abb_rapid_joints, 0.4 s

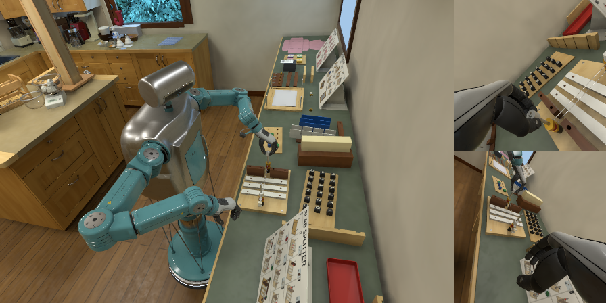R joints 68 96 -65 135 93 -50 -5, 346 -303 1075, 0 0 -100, 72 69 0, 33, tips 15 23 124, 22 71 125, 4 71 125. L joints 66 50 -70 129 40 -85 67, 443 169 1019, 0 0 -100, -99 11 0, 11, tips 16 -33 124, 21 -58 125, 4 -60 125. Torso joints 372. Base. Camera 559 -869 1893, -24 74 -63, 97 23 -9
T_ROB_R: MoveAbsJ [68.1,95.9,-65.4,135.5,93.4,-49.8,-4.8], vmax, fine, tool0;
T_ROB_R: g_MoveTo 32.7;
T_ROB_R: Set_thumb [15.2,22.9,124.2];
T_ROB_R: Set_index [21.5,70.7,125.2];
T_ROB_R: Set_middle [4.4,70.6,124.9];
T_ROB_L: MoveAbsJ [65.8,50.2,-70.0,129.4,39.8,-84.5,67.5], vmax, fine, tool0;
T_ROB_L: g_MoveTo 10.9;
T_ROB_L: Set_thumb [15.9,-33.0,123.8];
T_ROB_L: Set_index [20.8,-57.9,124.8];
T_ROB_L: Set_middle [4.1,-60.0,124.9];
Set_torso [372.1];
Set_base [0.0,0.0,0.0];

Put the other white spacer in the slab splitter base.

T_ROB_R: MoveAbsJ [68.1,95.9,-65.4,135.5,93.4,-49.9,-4.8], vmax, fine, tool0;
T_ROB_R: g_MoveTo 32.6;
T_ROB_R: Set_thumb [14.8,22.7,124.2];
T_ROB_R: Set_middle [4.4,70.6,124.8];
T_ROB_L: MoveAbsJ [64.8,50.2,-70.6,129.0,38.5,-83.7,67.6], vmax, fine, tool0;
T_ROB_L: g_MoveTo 0.0;
T_ROB_L: Set_thumb [14.9,-47.0,118.8];
T_ROB_L: Set_index [20.2,-51.5,122.6];
T_ROB_L: Set_middle [4.7,-51.5,121.3];
